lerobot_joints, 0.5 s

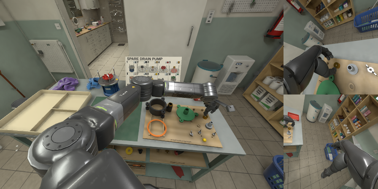R joints 6 125 30 106 117 -75 31, 378 -335 448, 0 0 -100, 100 0 0, 96, tips 15 -12 123, 21 106 124, 4 106 125, -13 107 122, -28 104 102. L joints 79 22 -85 72 54 -57 43, 628 66 59, 0 0 -100, -97 26 0, 36, tips 15 -22 124, 23 -73 125, 6 -73 125, -10 -40 65, -21 -39 59. Torso joints 314. Base. Head 45 40. Camera 65 59 563, 52 54 -66, 71 -71 -2
{"right_j1.pos": 5.6, "right_j2.pos": 125.3, "right_j3.pos": 29.6, "right_j4.pos": 105.8, "right_j5.pos": 116.6, "right_j6.pos": -74.8, "right_j7.pos": 31.0, "right_grip.pos": 100, "right_thumb_x.pos": 14.9, "right_thumb_y.pos": -11.9, "right_thumb_z.pos": 123.1, "right_index_x.pos": 21.1, "right_index_y.pos": 105.6, "right_index_z.pos": 124.2, "right_middle_x.pos": 3.9, "right_middle_y.pos": 106.3, "right_middle_z.pos": 125.3, "right_ring_x.pos": -12.5, "right_ring_y.pos": 106.7, "right_ring_z.pos": 121.6, "right_little_x.pos": -28.2, "right_little_y.pos": 104.4, "right_little_z.pos": 102.2, "left_j1.pos": 78.7, "left_j2.pos": 22.1, "left_j3.pos": -84.9, "left_j4.pos": 72.4, "left_j5.pos": 54.2, "left_j6.pos": -57.2, "left_j7.pos": 43.1, "left_grip.pos": 37, "left_thumb_x.pos": 15.0, "left_thumb_y.pos": -22.2, "left_thumb_z.pos": 124.0, "left_index_x.pos": 23.5, "left_index_y.pos": -72.5, "left_index_z.pos": 124.9, "left_middle_x.pos": 6.1, "left_middle_y.pos": -73.2, "left_middle_z.pos": 124.7, "left_ring_x.pos": -9.7, "left_ring_y.pos": -40.4, "left_ring_z.pos": 65.2, "left_little_x.pos": -21.4, "left_little_y.pos": -39.2, "left_little_z.pos": 58.9, "t1.pos": 313.7, "forward.pos": 0.0, "left.pos": 0.0, "turn_left.pos": 0.0, "pan.pos": 45.1, "tilt.pos": 40.0}

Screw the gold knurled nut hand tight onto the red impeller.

{"right_j1.pos": 5.6, "right_j2.pos": 125.2, "right_j3.pos": 29.5, "right_j4.pos": 105.9, "right_j5.pos": 116.5, "right_j6.pos": -74.7, "right_j7.pos": 31.1, "right_grip.pos": 100, "right_thumb_x.pos": 14.9, "right_thumb_y.pos": -11.9, "right_thumb_z.pos": 123.1, "right_index_x.pos": 21.1, "right_index_y.pos": 105.6, "right_index_z.pos": 124.3, "right_middle_x.pos": 3.9, "right_middle_y.pos": 106.2, "right_middle_z.pos": 125.3, "right_ring_x.pos": -12.6, "right_ring_y.pos": 106.7, "right_ring_z.pos": 121.6, "right_little_x.pos": -28.2, "right_little_y.pos": 104.3, "right_little_z.pos": 102.2, "left_j1.pos": 76.1, "left_j2.pos": 21.5, "left_j3.pos": -86.8, "left_j4.pos": 70.7, "left_j5.pos": 52.1, "left_j6.pos": -53.7, "left_j7.pos": 44.4, "left_grip.pos": 40, "left_thumb_x.pos": 15.0, "left_thumb_y.pos": -20.4, "left_thumb_z.pos": 124.5, "left_index_x.pos": 23.5, "left_index_y.pos": -73.9, "left_index_z.pos": 125.4, "left_middle_x.pos": 6.1, "left_middle_y.pos": -74.0, "left_middle_z.pos": 125.2, "left_ring_x.pos": -10.0, "left_ring_y.pos": -40.4, "left_ring_z.pos": 65.9, "left_little_x.pos": -20.4, "left_little_y.pos": -39.2, "left_little_z.pos": 59.4, "t1.pos": 314.7, "forward.pos": -0.1, "left.pos": 0.1, "turn_left.pos": 0.0, "pan.pos": 45.1, "tilt.pos": 40.0}
